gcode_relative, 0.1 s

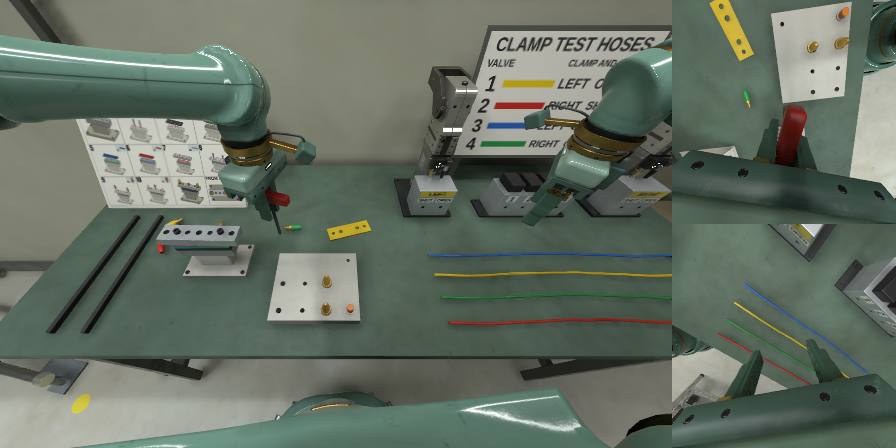R 401 -404 201, 0 -1 -100, 69 -72 0, 61. L 456 91 186, 0 1 -100, -90 43 1, 16. Base. Camera 149 -8 501, 63 -6 -77, -9 -100 0

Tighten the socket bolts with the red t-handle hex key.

T2 G91 G1 X-2.4 Y-26.4 Z-4.2 A-0.1 B0.1 C3.5 S0.0
